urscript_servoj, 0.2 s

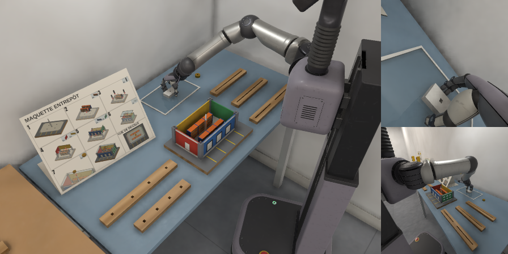R joints 98 36 46 74 -118 -39 84, 630 -235 757, 0 0 -100, 93 -36 0, 53, tips 13 6 105, 20 72 106, 5 70 106, -9 34 55. Torso joints 711. Base. Camera 123 1002 1809, 23 -69 -69, -95 -31 -1
servoj([1.7060, 0.6270, 0.7963, 1.2966, -2.0576, -0.6815, 1.4743])
rq_move(88)
set_thumb([0.013, 0.006, 0.105])
set_index([0.020, 0.072, 0.106])
set_middle([0.005, 0.070, 0.106])
set_ring([-0.009, 0.034, 0.055])
set_torso([0.711])
set_base([0.000, 0.000, 0.0000])

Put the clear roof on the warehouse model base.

rq_move(109)
set_thumb([0.013, 0.009, 0.105])
set_index([0.020, 0.068, 0.106])
set_middle([0.005, 0.065, 0.106])
set_base([0.000, 0.000, 0.0001])
